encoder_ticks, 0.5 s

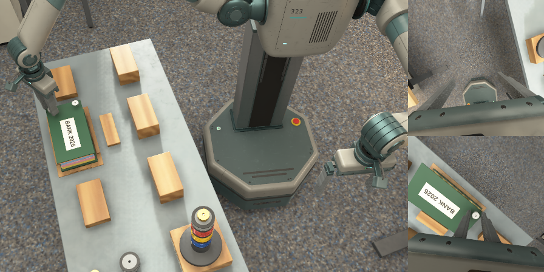R joints 3 122 -72 84 153 -43 166, 191 -845 880, 0 0 -100, -70 -71 0, 31. L joints 85 6 -62 79 79 -115 70, 639 -27 1026, 0 0 -100, 0 -100 0, 128. Torso joints 656. Base. Camera 1058 -482 1986, -54 10 -84, 12 99 4
2079,3431,1234,3005,3785,1563,3931,31,3015,2112,1338,2946,2947,736,2840,128,656,0,0,2048

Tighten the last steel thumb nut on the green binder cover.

2209,3411,1216,3006,3638,1516,3551,31,3015,2112,1338,2946,2947,736,2840,128,656,0,0,2048
